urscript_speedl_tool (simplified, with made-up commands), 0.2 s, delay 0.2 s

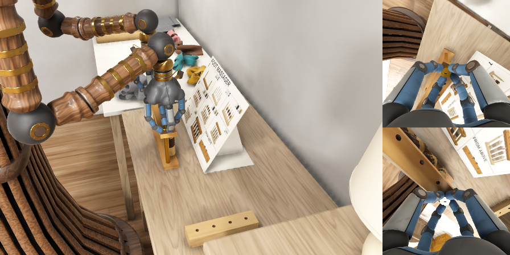R -95 656 979, 0 100 0, 31 0 -95, 20, tips 0 -20 178, 16 -5 177, 5 19 178, -24 8 179. L -164 658 1230, 0 100 0, 4 0 100, 21, tips 0 20 178, 22 -2 178, -8 -20 178, -19 8 178. Base. Camera 836, -1 56 83, 100 2 0

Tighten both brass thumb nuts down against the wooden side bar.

right: speedl(in_tool([-0.002, -0.003, 0.003, 0.00, 0.00, 0.00]), a=5)
right: rq_move(245)
right: set_thumb([0.000, -0.095, 0.059])
right: set_index([0.095, -0.079, 0.061])
right: set_middle([0.067, 0.129, 0.086])
right: set_ring([-0.160, 0.099, 0.110])
left: speedl(in_tool([0.002, 0.000, 0.003, 0.00, 0.00, 0.00]), a=5)
left: rq_move(245)
left: set_thumb([0.005, 0.093, 0.054])
left: set_index([0.137, -0.062, 0.095])
left: set_middle([-0.090, -0.139, 0.093])
left: set_ring([-0.129, 0.095, 0.086])
set_base([0.000, 0.000, 0.00])
